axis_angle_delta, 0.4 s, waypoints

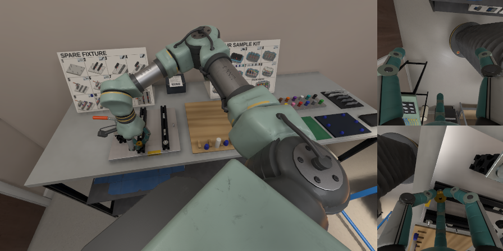R 457 -124 69, 0 0 -100, 70 -71 0, 18, tips 0 -16 146, 16 6 146, -14 10 146. L 307 334 323, 0 0 -100, 0 -100 0, 142, tips 0 82 147, 71 -41 147, -71 -41 147. Base. Head -43 49. Camera 83 -51 552, 48 -45 -75, -68 -74 0

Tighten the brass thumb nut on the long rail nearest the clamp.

right position: -0.1 0.0 0.1; rotation: 0.00 0.00 -1.00 55.7; gripper: 0.3; thumb: 0.0 2.4 -1.4; index: -3.1 -1.2 -2.3; middle: 2.9 -2.2 -2.5
left position: 0.0 0.0 0.0; rotation: 0.63 -0.78 0.02 0.1
base: 0.0 0.0 0.1
head: 0.5 0.0
